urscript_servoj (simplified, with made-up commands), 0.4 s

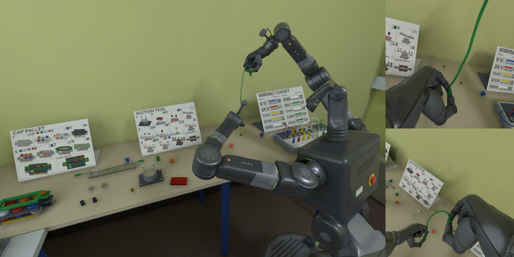R joints 149 5 -70 46 -89 100 -125, 527 14 1282, 0 31 -95, 100 0 0, 2, tips 18 34 106, 18 56 109, 6 45 63, -10 43 56, -22 42 50. L joints 125 54 -96 118 81 -39 93, 528 56 1000, 1 -77 -64, -100 0 -2, 1, tips 18 -34 107, 18 -56 108, 7 -44 67, -9 -40 59, -21 -40 54. Torso joints 141. Base. Camera -174 780 1496, 77 -44 -46, -53 -85 -6
right: servoj([2.5932, 0.0889, -1.2169, 0.8060, -1.5475, 1.7491, -2.1883])
right: rq_move(251)
right: set_thumb([0.018, 0.034, 0.106])
right: set_index([0.018, 0.056, 0.109])
right: set_middle([0.006, 0.045, 0.063])
right: set_ring([-0.010, 0.043, 0.056])
right: set_little([-0.022, 0.042, 0.050])
left: servoj([2.1850, 0.9431, -1.6678, 2.0585, 1.4092, -0.6844, 1.6261])
left: rq_move(251)
left: set_thumb([0.018, -0.034, 0.107])
left: set_index([0.018, -0.056, 0.108])
left: set_middle([0.007, -0.044, 0.067])
left: set_ring([-0.009, -0.040, 0.059])
left: set_little([-0.021, -0.040, 0.054])
set_torso([0.141])
set_base([0.000, 0.000, 0.0000])

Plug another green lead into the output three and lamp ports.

right: servoj([2.4815, 0.2885, -1.1856, 1.1763, -1.5284, 1.6871, -1.9953])
right: rq_move(255)
right: set_thumb([0.018, 0.038, 0.104])
right: set_index([0.019, 0.050, 0.105])
left: servoj([2.2347, 0.9537, -1.6438, 2.0676, 1.4764, -0.7541, 1.5903])
left: rq_move(255)
left: set_thumb([0.018, -0.039, 0.104])
left: set_index([0.019, -0.049, 0.104])
left: set_middle([0.007, -0.045, 0.063])
left: set_ring([-0.010, -0.042, 0.056])
left: set_little([-0.021, -0.041, 0.051])
set_base([0.000, 0.000, 0.0003])
